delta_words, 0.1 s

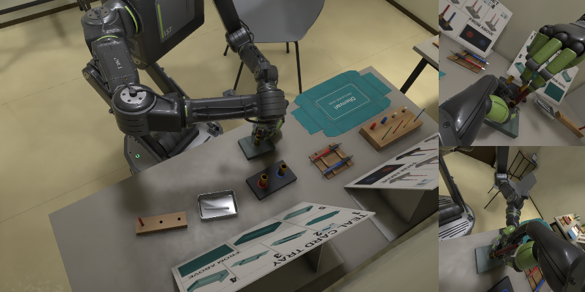R 147 757 579, 0 100 0, 31 0 95, 27, tips 15 26 124, 23 68 125, 6 68 125, -10 40 66, -21 39 59. L 148 833 584, -56 31 -76, -80 0 59, 7, tips 15 -31 124, 15 -63 125, 6 -43 74, -10 -40 66, -21 -39 60. Base. Camera 1640, 2 84 54, 100 -3 0

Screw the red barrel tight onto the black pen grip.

R down 1 away 1 ccw 21 open 1t500499500i500500500m500500500r500500500l500500500 L up 1 tipaway 0 close 1t500501500i500500500m500500500r500500500l500500500 B500500500
